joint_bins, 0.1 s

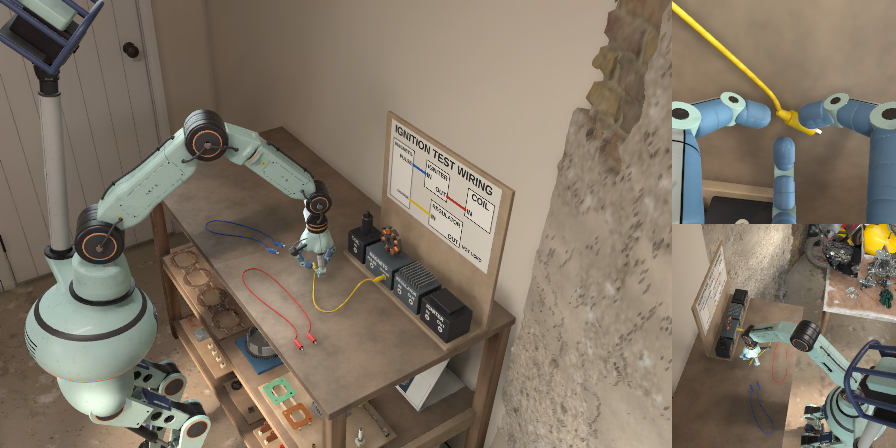R joints 19 36 90 4 46 -95, 499 -183 11, 0 0 -100, 30 95 0, 25, tips 0 -20 133, 18 11 132, -18 11 132. Torso joints 244. Base. Camera -292 -1455 1258, 45 67 -59, 83 -55 1

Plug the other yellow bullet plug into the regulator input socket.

128 129 128 128 127 128 46 128 128 128 128 128 128 128 128 128 128 128 128 128
